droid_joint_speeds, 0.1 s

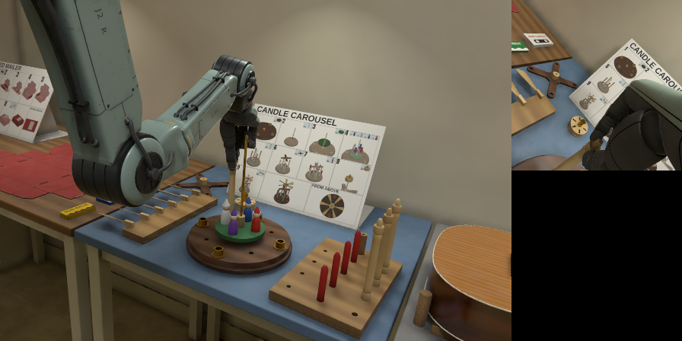R joints -5 10 103 9 -73 -14, 639 96 193, 6 1 -100, 94 32 6, 3, tips 20 42 149, 21 74 150, 8 54 75, -14 51 67. Torso joints 780. Base. Camera -221 -413 527, 84 43 -34, 48 -87 7

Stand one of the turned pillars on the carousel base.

[0.00, 0.00, 0.01, 0.00, -0.01, 0.00, 1.00, -0.008, -0.063, 0.016, -0.008, 0.050, 0.016, 0.000, 0.000, 0.000, 0.000, 0.000, 0.000, 0.000, 0.000, 0.000, 0.00]
